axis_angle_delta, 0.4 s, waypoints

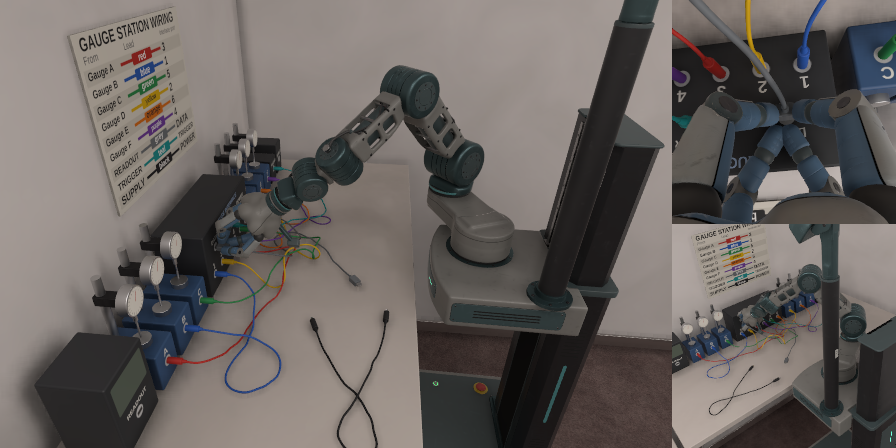R 653 106 983, 78 2 -63, 48 63 61, 7, tips 0 -19 156, 23 0 157, 0 8 152, -10 0 152. Base. Camera 287 956 1566, 11 -85 -52, -99 -13 0

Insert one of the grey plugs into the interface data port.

position: 1.2 0.0 0.0; rotation: 0.13 -0.93 -0.34 1.0; gripper: 0.0; thumb: 0.1 2.0 -1.1; index: -3.7 0.2 -2.4; middle: 0.0 -2.2 -1.6; ring: 2.3 0.0 -1.6
base: 0.0 0.0 0.1
